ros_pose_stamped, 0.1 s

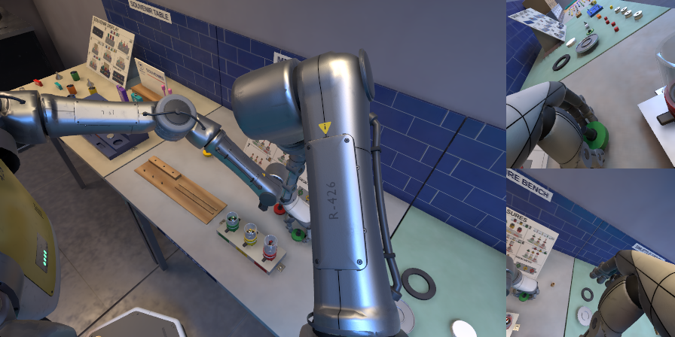R 600 -207 500, 0 0 -100, 100 0 0, 104, tips 9 -10 133, 25 112 135, 7 113 135, -11 113 131. L 736 -70 19, 0 0 -100, -50 87 0, 37, tips 14 -24 134, 25 -77 135, 6 -77 135, -11 -43 67. Base. Camera 331 -461 892, 35 60 -72, 87 -50 1
right_pose: {position: {x: 0.6003, y: -0.2074, z: 0.4996}, orientation: {x: -0.707, y: -0.707, z: 0.001, w: 0.001}}
right_gripper: {position: 0.1037}
right_thumb: {thumb_x: 0.0088, thumb_y: -0.0099, thumb_z: 0.1331}
right_index: {index_x: 0.0249, index_y: 0.1123, index_z: 0.1349}
right_middle: {middle_x: 0.0065, middle_y: 0.1127, middle_z: 0.1353}
right_ring: {ring_x: -0.0114, ring_y: 0.1131, ring_z: 0.1313}
left_pose: {position: {x: 0.7359, y: -0.0696, z: 0.0193}, orientation: {x: -0.257, y: 0.966, z: 0.002, w: 0.001}}
left_gripper: {position: 0.0365}
left_thumb: {thumb_x: 0.0142, thumb_y: -0.0240, thumb_z: 0.1338}
left_index: {index_x: 0.0253, index_y: -0.0770, index_z: 0.1353}
left_middle: {middle_x: 0.0064, middle_y: -0.0765, middle_z: 0.1349}
left_ring: {ring_x: -0.0108, ring_y: -0.0433, ring_z: 0.0673}
base: {forward: 0.0000, left: 0.0000, turn_left: 0.000}

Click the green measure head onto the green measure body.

right_pose: {position: {x: 0.6001, y: -0.2073, z: 0.4997}, orientation: {x: -0.707, y: -0.707, z: 0.001, w: 0.001}}
left_pose: {position: {x: 0.7359, y: -0.0696, z: 0.0195}, orientation: {x: -0.257, y: 0.966, z: 0.002, w: 0.001}}
left_gripper: {position: 0.0217}
left_thumb: {thumb_x: 0.0162, thumb_y: -0.0480, thumb_z: 0.1278}
left_index: {index_x: 0.0238, index_y: -0.0638, index_z: 0.1324}
left_middle: {middle_x: 0.0068, middle_y: -0.0646, middle_z: 0.1318}
left_ring: {ring_x: -0.0108, ring_y: -0.0433, ring_z: 0.0643}
